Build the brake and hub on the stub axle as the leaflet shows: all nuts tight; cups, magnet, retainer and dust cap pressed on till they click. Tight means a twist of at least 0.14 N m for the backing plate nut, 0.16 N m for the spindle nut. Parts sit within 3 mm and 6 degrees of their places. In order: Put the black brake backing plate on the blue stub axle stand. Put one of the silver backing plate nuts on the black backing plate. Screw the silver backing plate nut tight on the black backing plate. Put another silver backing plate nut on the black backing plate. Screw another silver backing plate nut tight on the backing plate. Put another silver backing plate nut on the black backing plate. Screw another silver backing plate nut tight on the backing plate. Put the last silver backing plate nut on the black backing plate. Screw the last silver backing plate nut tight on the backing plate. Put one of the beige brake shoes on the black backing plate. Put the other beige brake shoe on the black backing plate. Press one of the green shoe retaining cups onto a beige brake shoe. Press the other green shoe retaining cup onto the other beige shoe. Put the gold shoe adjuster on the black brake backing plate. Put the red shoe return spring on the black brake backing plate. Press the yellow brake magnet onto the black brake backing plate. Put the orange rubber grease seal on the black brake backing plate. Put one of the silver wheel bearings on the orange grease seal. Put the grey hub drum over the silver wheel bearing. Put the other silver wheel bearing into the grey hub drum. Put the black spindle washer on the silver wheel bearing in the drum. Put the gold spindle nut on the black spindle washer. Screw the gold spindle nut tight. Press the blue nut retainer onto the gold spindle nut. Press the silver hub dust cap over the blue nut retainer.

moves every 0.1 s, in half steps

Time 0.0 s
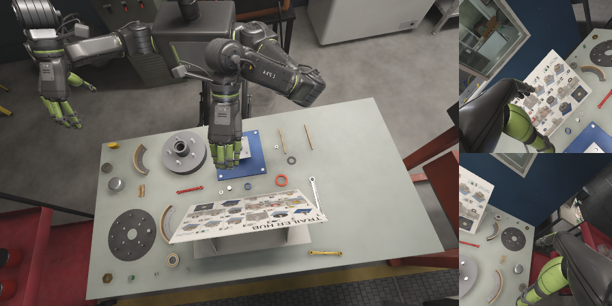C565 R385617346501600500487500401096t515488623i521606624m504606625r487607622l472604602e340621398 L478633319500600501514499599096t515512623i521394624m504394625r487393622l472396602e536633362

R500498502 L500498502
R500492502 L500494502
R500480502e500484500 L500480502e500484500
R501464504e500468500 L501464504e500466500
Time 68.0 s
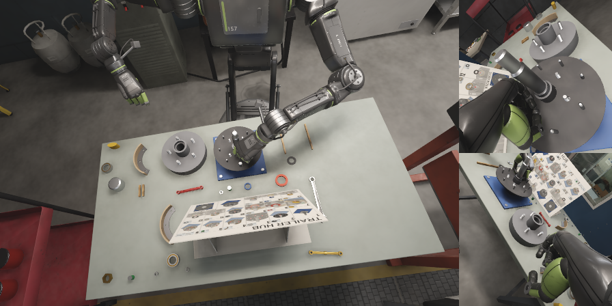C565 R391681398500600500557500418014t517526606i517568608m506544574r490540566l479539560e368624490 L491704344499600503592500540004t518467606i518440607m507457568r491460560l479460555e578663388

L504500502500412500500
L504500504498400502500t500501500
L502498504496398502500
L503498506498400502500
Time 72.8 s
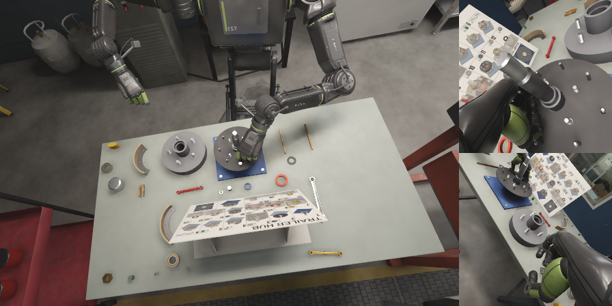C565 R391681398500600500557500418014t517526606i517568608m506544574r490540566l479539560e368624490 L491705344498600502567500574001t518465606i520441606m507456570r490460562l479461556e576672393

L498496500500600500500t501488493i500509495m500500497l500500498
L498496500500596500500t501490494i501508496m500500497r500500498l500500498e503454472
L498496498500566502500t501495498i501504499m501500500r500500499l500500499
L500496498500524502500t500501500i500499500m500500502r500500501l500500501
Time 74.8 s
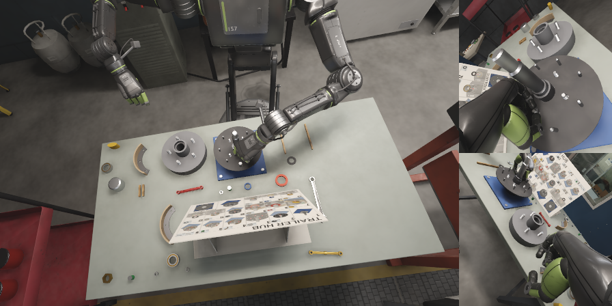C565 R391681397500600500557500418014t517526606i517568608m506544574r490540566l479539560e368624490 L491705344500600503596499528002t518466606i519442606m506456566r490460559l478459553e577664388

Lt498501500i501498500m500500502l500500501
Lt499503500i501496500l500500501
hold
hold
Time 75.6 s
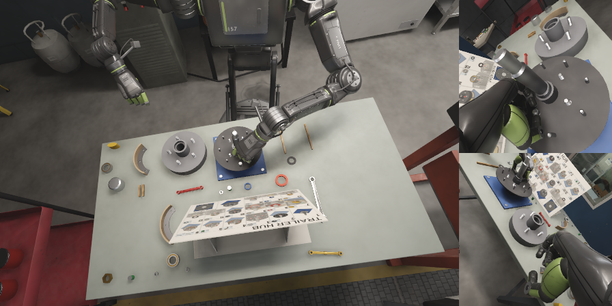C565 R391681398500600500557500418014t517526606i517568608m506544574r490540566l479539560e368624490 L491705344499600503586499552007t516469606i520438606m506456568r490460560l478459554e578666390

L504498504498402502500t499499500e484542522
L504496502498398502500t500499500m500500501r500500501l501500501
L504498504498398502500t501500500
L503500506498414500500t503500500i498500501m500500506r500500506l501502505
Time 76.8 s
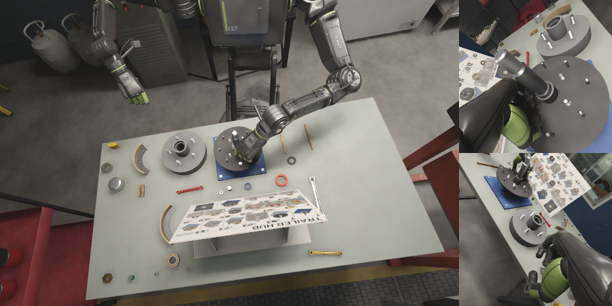C565 R391681398500600500557500418014t517526606i517568608m506544574r490540566l479539560e368624490 L491705344500600502591499540002t518465606i520442606m507456567r491460559l479460554e578666390

L496498500500550502500t500497499i499502499m500500501r500500501l500500501
L498500500500506502500t500501500i499498500m500500502
L500500500500460500500t500502500i499496500
L502500502500424500500t500502500
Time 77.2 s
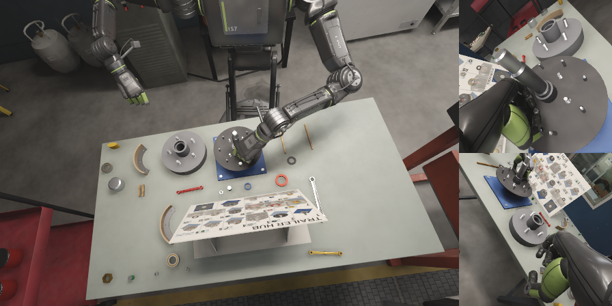C565 R391681398500600500557500418014t517526606i517568608m506544574r490540566l479539560e368624490 L491705344499600503588499547005t518468606i519439606m507456568r491460560l479460555e578665389

L504500504498406502500t500501500
L504500504498402502500
L502498504498400502500
L503500506498406502500i500503502m500500506r499500506l500501505
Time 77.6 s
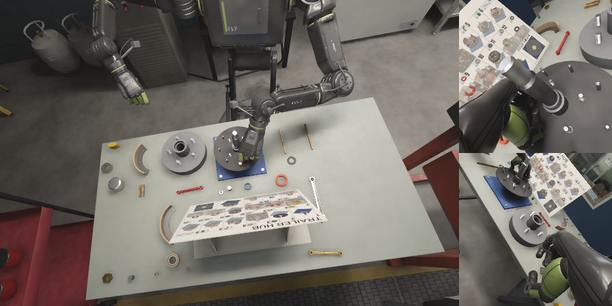C565 R391681398500600500557500418014t517526606i517568608m506544574r490540566l479539560e368624490 L491705344497600501536500593006t518468606i518438606m507456568r491460561l479460555e574672392

L502498504498436500500t500496499i500502500m500500505r499500505l500501504
Lt500494498i500503499m500500502r500500502l500500502
L502498500500530498500t500493498i500503498m500500498r500500498l500500498
L500498498500578498500i501503499m500500497e551468491
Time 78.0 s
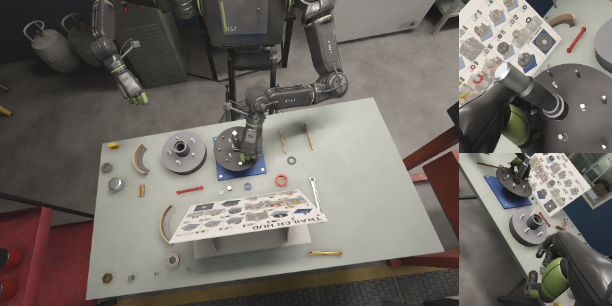C565 R391681398500600500557500418014t517526606i517568608m506544574r490540566l479539560e368624490 L491705345497600501535500594002t518466606i518441606m507456571r490460563l479461557e570674392

L502498498500600498500t501494498i501504499m500500497r500499498l500500498
L500498498500602500500t501493497r500499498l500499498
L498498498502600500500t500492497i500505498m500500498r500499498
L496496498500594502500t500492496i501506497m500500498r500500498l501499498e500458476
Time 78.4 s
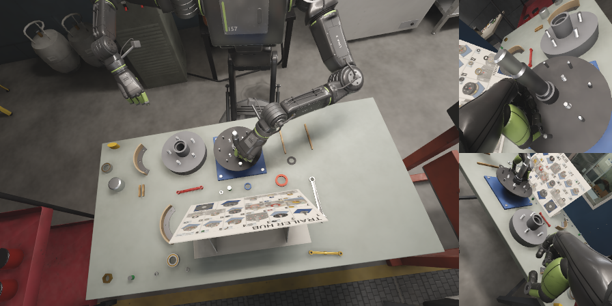C565 R391681398500600500557500418014t517526606i517568608m506544574r490540566l479539560e368625490 L491705344500600503588499547002t518465606i518441607m507456568r490459561l478460555e579665389

L496496498500568502500t500496498i501503499m500500499r500500499l501500500
Lt500500499i500499500m500500501r500500501l500501501
L500498500500482502500t500502500i500497500e499518510
L502500502500438502500t500502500i500496500e506534522
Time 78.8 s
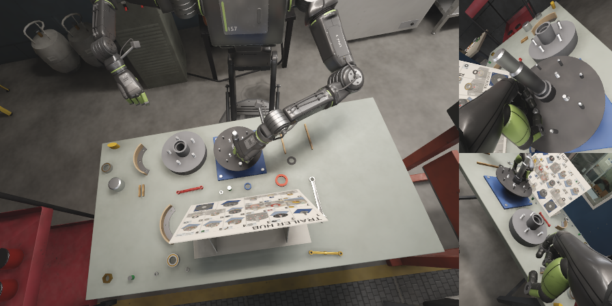C565 R391681398500600500557500418014t517526606i517568608m506544574r490540566l479539560e368624490 L491705344499600503592499540004t519467606i519440607m507456569r490459562l478461556e578663388

L504500502498410502500i500497500
L504498502498400502500
L502496504498398502500
L501498506498398500500
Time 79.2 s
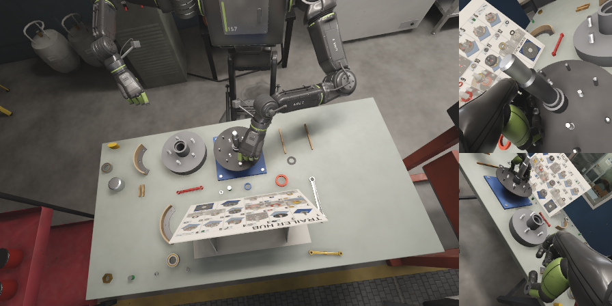C565 R391681398500600500557500418014t517526606i517568608m506544574r490540566l479539560e368624490 L491705344497600502543500591007t518468606i519438606m507456569r490459562l478461556e576670392

L503498506498420500500t500497499i499500500m500500505r500501504l501500504
L502498504498458500500t500490496i500507498m500500503r500501502l501500502
L502498502500510500500t501483491i502514493m500500499r500500499l501499499
L500498498500562498500t503479488i504517490
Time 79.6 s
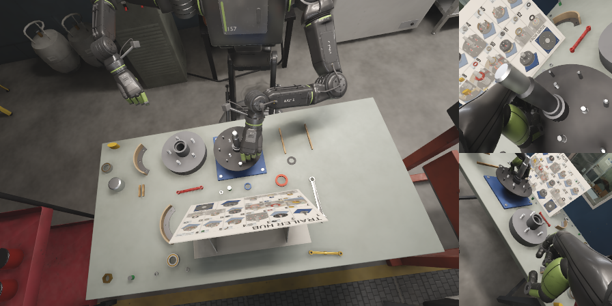C565 R391681398500600500557500418014t517526606i517568608m506544574r490540566l479539560e368624490 L491705345497600501528500596002t517465606i518441606m507456570r490459563l479460557e570674392

L500498496500592498500t502484491i502513493m500500497r500500497l501500498
L500498498500602500500m500500497r500500497l500500498
L498498498500604500500t501486492i502512494m500500497l500500498
L496498498500600500500t501487493i502510495m500500497r500500497l500500498e508454475
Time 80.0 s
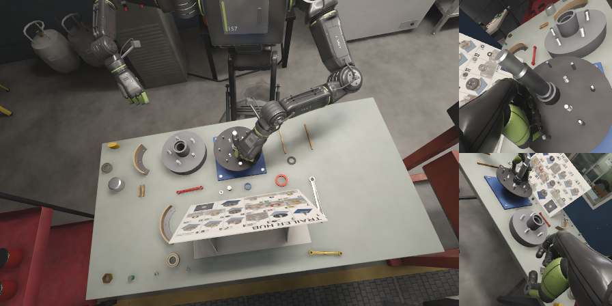C565 R391681398500600500557500418014t517526606i517568608m506544574r490540566l479539560e368624490 L491705344499600503585499552002t518465606i518441606m507456567r490459560l479460554e579666390

L496498498500580502500t500492496i501506497m500500499r500500499
L496498500500542502500t500498499i500501499m500500501r500500501l500500501
Lt500501500i500498500m500500502
L498498500t500502500i500496500
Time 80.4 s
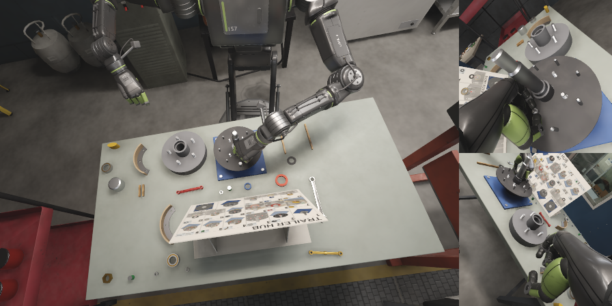C565 R391681398500600500557500418014t517526606i517568608m506544574r490540566l479539560e368624490 L491705344500600503596499528003t518467606i518441606m507456567r490460560l478460555e578662387

hold
hold
hold
L502498502498460502500e505524516
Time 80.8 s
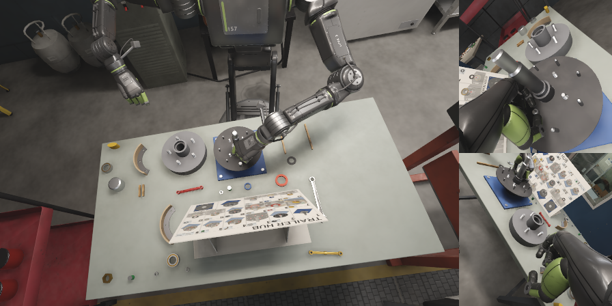C565 R391681398500600500557500418014t517526606i517568608m506544574r490540566l479539560e368624490 L490705344500600503595500531006t519468607i518438606m507456568r490460560l478460555e578662387

L504500502498422500500
L504500504500404502500
L504498502498398502500t500500499e473540517
L504496502498398502500
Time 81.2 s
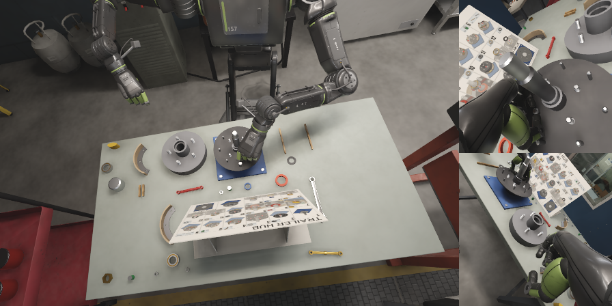C565 R391681398500600500557500418014t517526606i517568608m506544574r490540566l479539560e368624490 L491705344497600502553500585006t517468606i518438606m507456568r490460560l478460555e577670392

L503498506498402500500t500499500i500503502m499500507r500500506l501501505
L504498504498434500500t500495499i500503500m499500506r500500505l501501504
L502498502t501486494i501510495m500500502r500500501l500500501
L502500500500530498500t502479488i503516489m500500497r500500497l500500497
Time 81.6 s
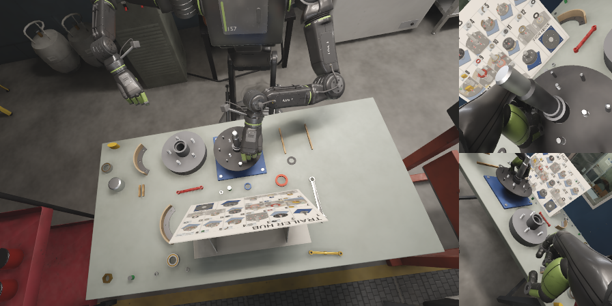C565 R391681398500600500557500418014t517526606i517568608m506544574r490540566l479539560e368624490 L491705345497600500520500598002t517465606i518441606m506457572r490460564l479461558e568675393

L500498498500578498500t502482490i503513492
L500498496500600498500t502487494i502509495m500500497r500500497l501499498
L498500496500604500500t502488494m500500497r500500497l501499498
L496500498500602500500t501489494i501508496m500500497l501499498e522450476
